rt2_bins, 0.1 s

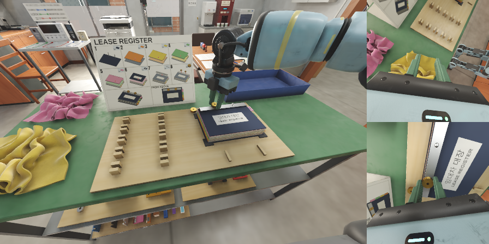R 618 -181 77, 0 0 -100, -88 -48 0, 27. L 476 397 223, 21 -57 -79, -93 -36 1, 36. Base. Head -7 44. Camera 233 -9 364, 71 -8 -70, -11 -99 0

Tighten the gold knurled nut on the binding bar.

0 128 128 128 127 127 84 255 128 128 128 128 128 128 171 128 128 128 128 128
